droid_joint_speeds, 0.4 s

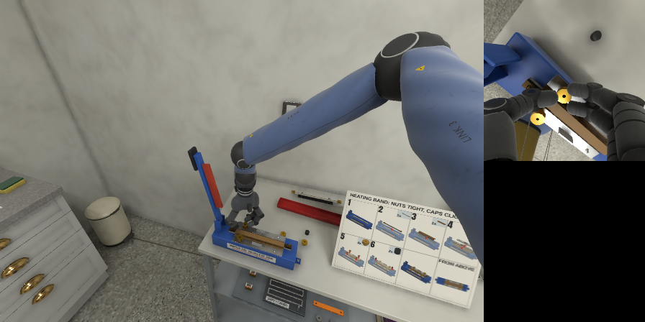R joints 111 2 -131 100 -48 14 -117, 715 92 85, 1 0 -100, 52 -85 1, 12, tips 0 -20 158, 15 13 160, -15 15 160. Torso joints 730. Camera 146 12 767, 83 14 -54, 16 -99 0

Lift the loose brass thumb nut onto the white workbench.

[0.14, -0.12, -0.21, 0.03, 0.26, 0.09, -1.30, 1.00, 0.000, 0.000, 0.000, 0.000, 0.000, 0.000, 0.000, 0.000, 0.000, 0.000]
